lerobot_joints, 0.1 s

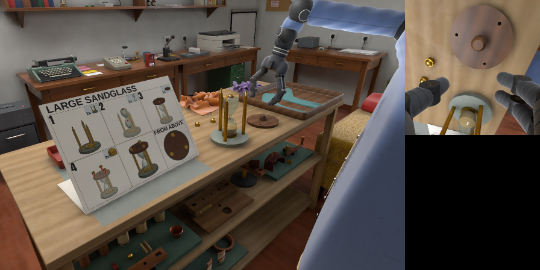R joints 137 70 -119 122 -77 23 -40, 624 -389 132, 16 26 -95, -98 -6 -18, 69, tips 0 -47 177, 15 45 178, -15 46 178. Torso joints 437. Base. Camera 25 578 493, 63 -64 -44, -71 -70 -1
{"j1.pos": 137.1, "j2.pos": 69.7, "j3.pos": -118.6, "j4.pos": 122.5, "j5.pos": -77.5, "j6.pos": 23.3, "j7.pos": -39.9, "grip.pos": 46, "thumb_x.pos": 0.0, "thumb_y.pos": -46.6, "thumb_z.pos": 176.6, "index_x.pos": 15.2, "index_y.pos": 45.3, "index_z.pos": 177.9, "middle_x.pos": -15.2, "middle_y.pos": 45.5, "middle_z.pos": 178.2, "t1.pos": 437.3, "forward.pos": 0.0, "left.pos": 0.0, "turn_left.pos": 0.0}

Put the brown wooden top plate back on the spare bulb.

{"j1.pos": 137.2, "j2.pos": 65.2, "j3.pos": -122.2, "j4.pos": 120.6, "j5.pos": -80.1, "j6.pos": 22.2, "j7.pos": -47.1, "grip.pos": 46, "thumb_x.pos": 0.0, "thumb_y.pos": -47.6, "thumb_z.pos": 176.6, "index_x.pos": 15.2, "index_y.pos": 45.0, "index_z.pos": 178.0, "middle_x.pos": -15.2, "middle_y.pos": 45.8, "middle_z.pos": 178.2, "t1.pos": 437.8, "forward.pos": 0.0, "left.pos": 0.1, "turn_left.pos": 0.0}
